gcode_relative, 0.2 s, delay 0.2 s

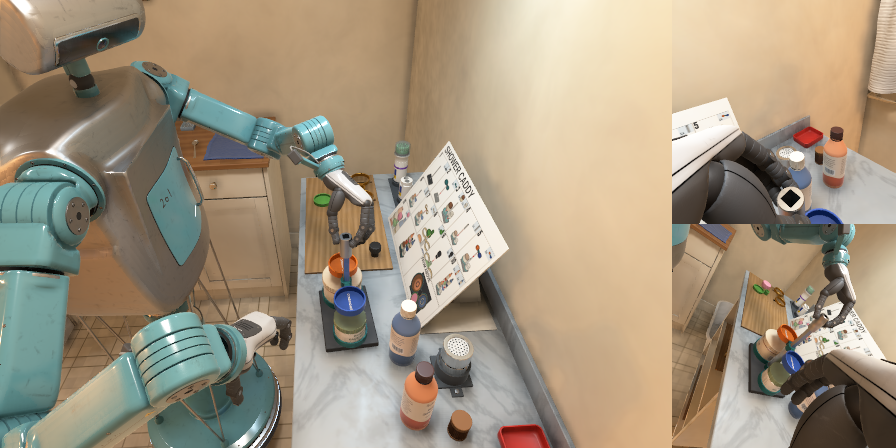R 334 -380 252, 0 0 -100, 50 86 0, 85, tips 15 -3 124, 22 97 125, 4 97 125. L 485 -121 260, -19 -55 -81, -95 33 0, 19, tips 16 -27 124, 21 -61 125, 4 -62 125. Base. Camera 448 -691 787, 2 76 -65, 100 -5 -3

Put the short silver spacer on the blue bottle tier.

T1 G91 G1 X0.0 Y0.0 Z0.0 A0.0 B0.0 C0.0 S85.4
T2 G91 G1 X0.1 Y-0.1 Z-23.0 A0.0 B0.0 C0.0 S3.5
